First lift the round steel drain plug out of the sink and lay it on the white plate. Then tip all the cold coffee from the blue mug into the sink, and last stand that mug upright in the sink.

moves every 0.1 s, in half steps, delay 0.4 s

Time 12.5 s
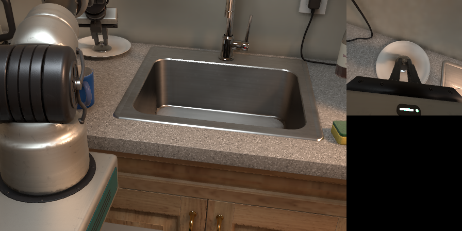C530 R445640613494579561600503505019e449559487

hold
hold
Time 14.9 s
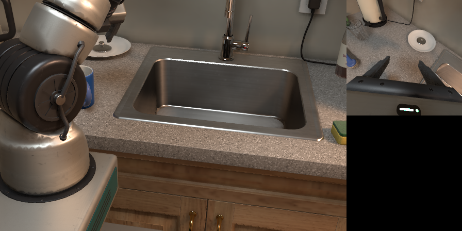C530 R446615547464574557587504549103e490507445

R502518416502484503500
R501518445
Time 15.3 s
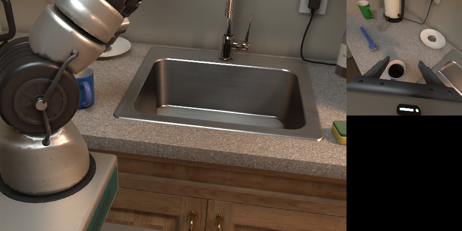C530 R446614524455572553578503563103e506508428

hold
hold
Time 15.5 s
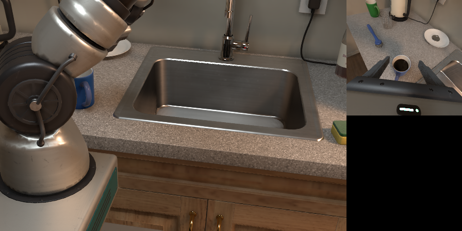C530 R446616517452571552575503566103e511510422

hold
R498514504
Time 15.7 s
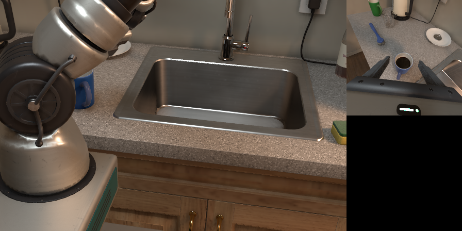C530 R446617515451571551574503567103e513511420

R494530509
R485550514
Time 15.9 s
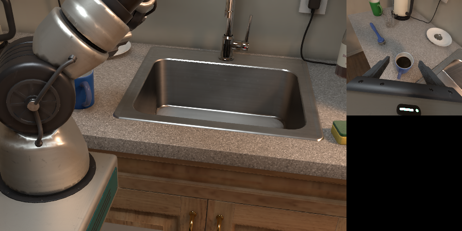C530 R446617514451571551574504567103e513511420

R481562519
R478572521
R479576523
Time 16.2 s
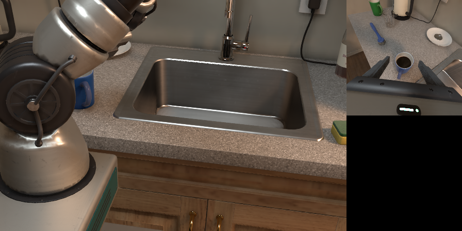C530 R446618514451571551574504567103e513512420

R482572523
R482564521
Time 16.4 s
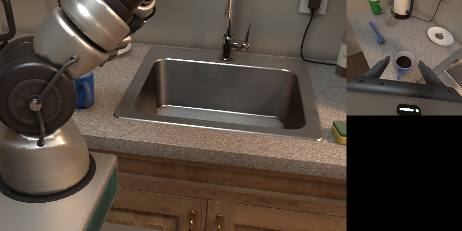C530 R445621516451571551574504567103e514513424

R487548517
R490534514
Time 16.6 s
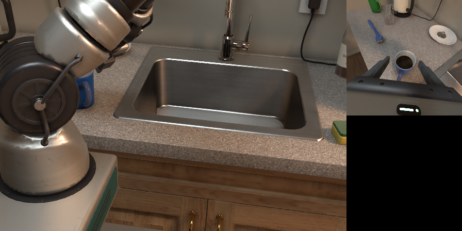C530 R443627517451571551574504567103e513516430

hold
hold
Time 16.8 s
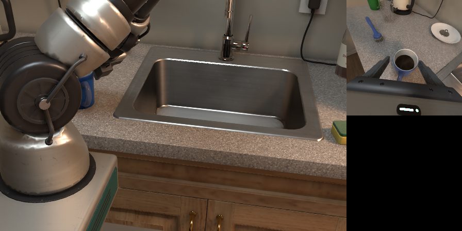C530 R442633519451571551574504567103e513519436

hold
R500502500
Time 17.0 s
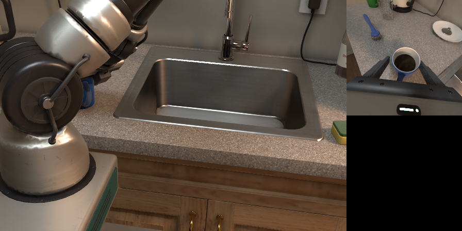C530 R440637521451571551574504567103e512522441

hold
hold
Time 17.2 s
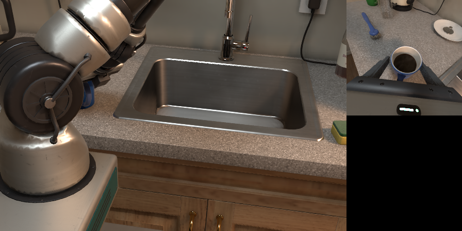C530 R440639522451571551574504567103e512524443

R500500500500500500460
R500500500500500500460
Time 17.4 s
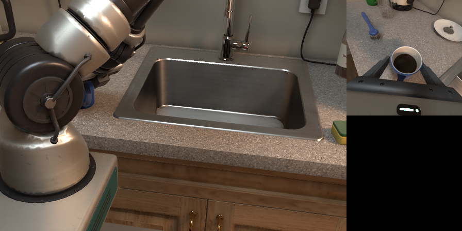C530 R440640522451571551574504567103e511524444

R500500500500500500460
R499500498500500500460
R499500498500500500490
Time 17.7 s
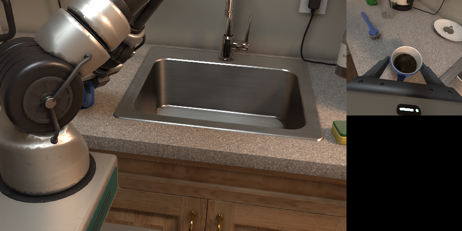C530 R440640522451571551574504567103e511524444

R499500498500500500490
R499496498500500500490
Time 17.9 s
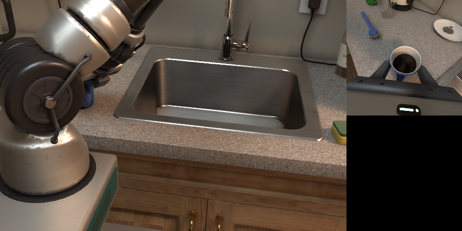C530 R440640522451571551574504567078e511524444

R497486499
R498470501
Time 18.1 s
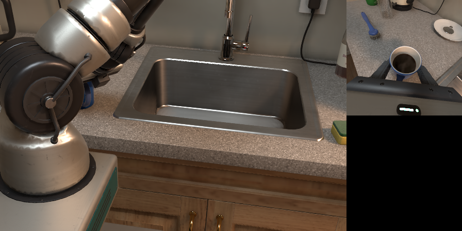C530 R440640522451571551574504567079e511524444

R498450501
R500430500
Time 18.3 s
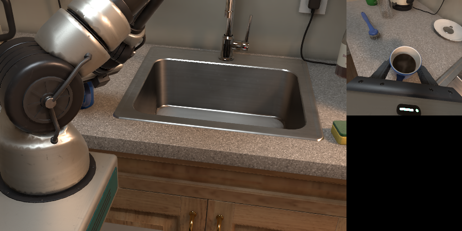C530 R440640522451571551574504567079e511524444

R503412501
R512408509502502499500
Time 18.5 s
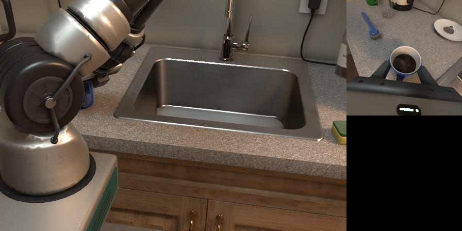C530 R439639522451571550574504567079e511523443

R530416519502506499500
R554432534501514502500
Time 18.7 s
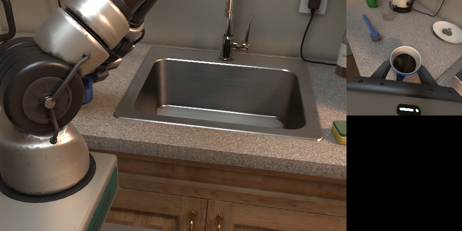C530 R439635522451571551574504567079e510521442

R580450549501524502500
R601468560501532502500
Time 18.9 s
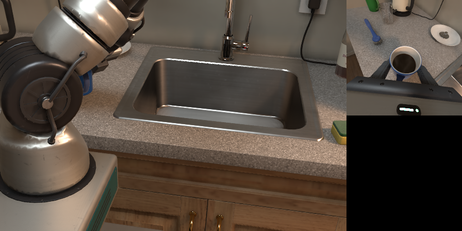C530 R440628522451571551575504567079e509517438

R612490567500538500500
R620504571500542500500
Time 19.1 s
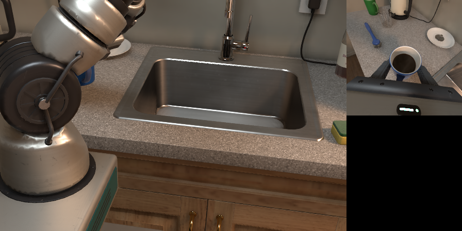C530 R442621523452571552576503565079e508513433

R621512573502544499500
R622518570502544499500
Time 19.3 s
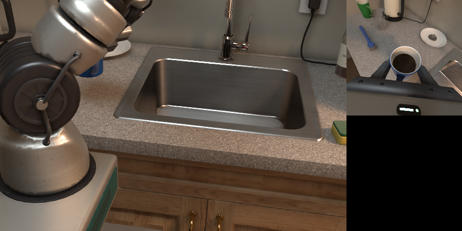C530 R449618527456571555580504560079e509511429

R625524564501544497500
R628530562499544498500
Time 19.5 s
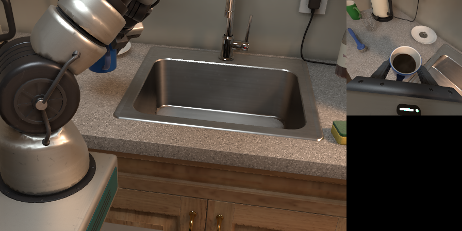C530 R458617533462571559586504551079e508510429

R628536562499544498500
R625542561500544500500
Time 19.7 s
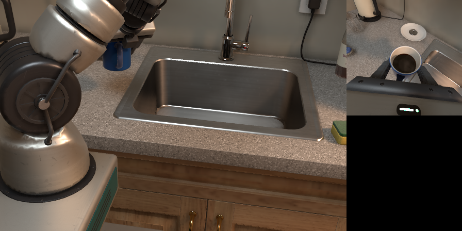C530 R467618539469571564592504540079e507510431

R622548560502544499500
R617556559501544497500
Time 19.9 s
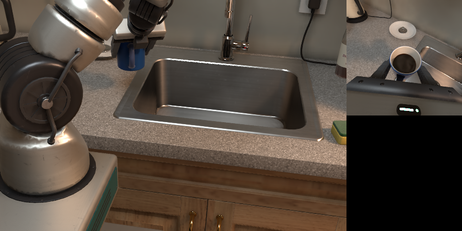C530 R477621544477571567596504529079e505510434

R610566556501544497500
R604578553501544497500
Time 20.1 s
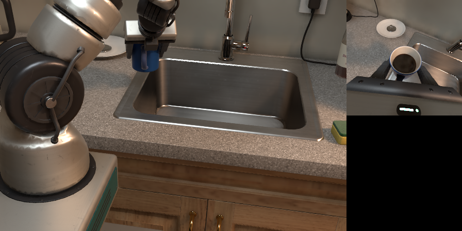C530 R487624549485571569598504517079e503511438

R598590547501544497500
R584594537499538498500e472578581
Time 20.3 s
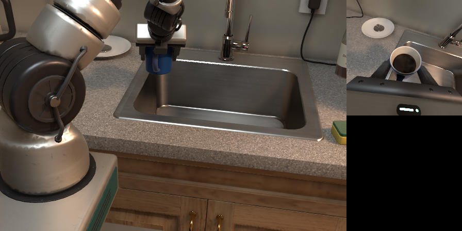C530 R497628554494571570600504505079e502514443

R565592528499532498500
R544578517500524500500
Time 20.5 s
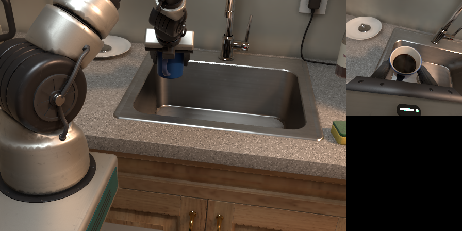C530 R505634558503571570600504493079e499517450

R522560510502516499500
R510538505
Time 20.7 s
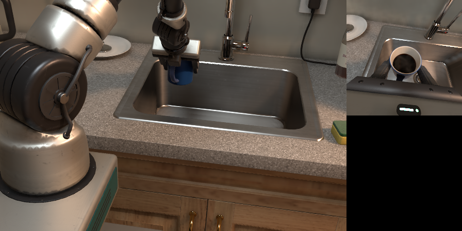C530 R513642562511571570598504481079e497523457

hold
R502506499
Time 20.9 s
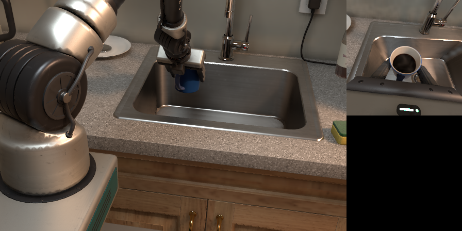C530 R518649565517571568596503472079e495529463

hold
hold
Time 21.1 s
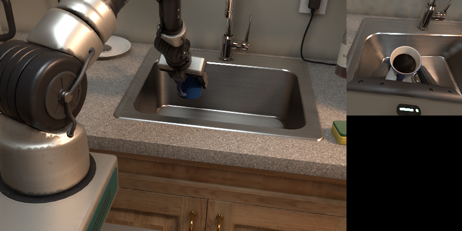C530 R520654566520571568595504468079e494534467

hold
R499498498498502504500
